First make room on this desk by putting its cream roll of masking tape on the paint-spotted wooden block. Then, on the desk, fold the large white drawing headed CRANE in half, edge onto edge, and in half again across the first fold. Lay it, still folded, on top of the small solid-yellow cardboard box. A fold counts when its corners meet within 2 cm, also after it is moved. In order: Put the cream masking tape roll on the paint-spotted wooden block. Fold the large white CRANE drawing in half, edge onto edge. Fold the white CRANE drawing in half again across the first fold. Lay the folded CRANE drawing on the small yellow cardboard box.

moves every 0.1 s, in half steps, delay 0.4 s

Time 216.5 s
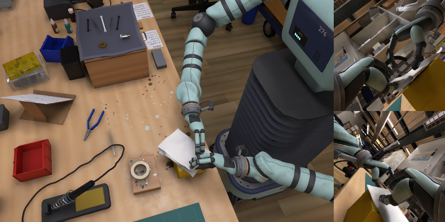C556 R523685342504567426503426433030t513518604i518561606m503561605e535656459 L519686329413549498549587501019t513476604i518443605m503445605e638676304

Lm500506497
Lm500505498
Lm501505498
Lm501505498
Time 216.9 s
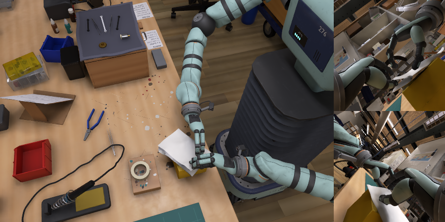C556 R523685342504567426503426433030t513518604i518561606m503561605e535656458 L519686329413549498549587501009t514470605i518443605m503454601e638676304

hold
hold
hold
hold
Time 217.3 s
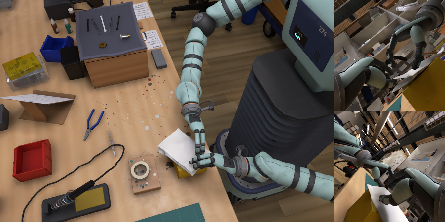C556 R523685342504567426503426433030t513518604i518561606m503561605e535656458 L519686329413549498549587501005t514470605i518443605m504460599e638676304

L500496502502500500500
L502496500514504499500
L504494497526510499500
L504494497533512500500
L502496498535512500500
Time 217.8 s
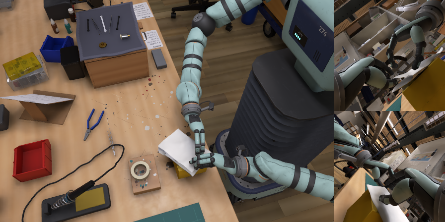C556 R523685342504567426503426433030t513518604i518561606m503561605e535656458 L519686329413550499550587501005t514470605i518443605m504462598e637676304

L502496498534512498500
L502496498534512496500
L502496498534512496500
L502496500532512496500
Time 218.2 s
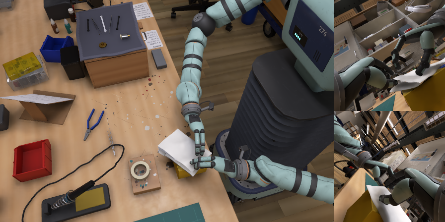C556 R523685342504567426503426433030t513518604i518561606m503561605e535656458 L520685329414548517551585517005t514470605i518443605m504462598e638674301

L502496500533512494500
L502496500533512494500
Rt500499500 L502496500533512494500
L502496500533512492500
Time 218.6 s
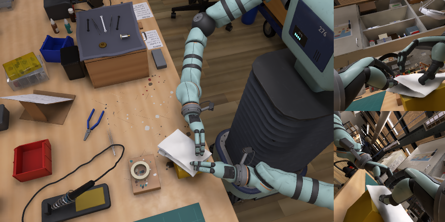C556 R523685342504567426503426433030t513518604i518561606m503561605e535656458 L520685329418544536555577533005t514470605i518443605m504462598e636670297

L500496500533510492500
L500498500529510491500
Rt499499500 L502498500517508495500
L502496502
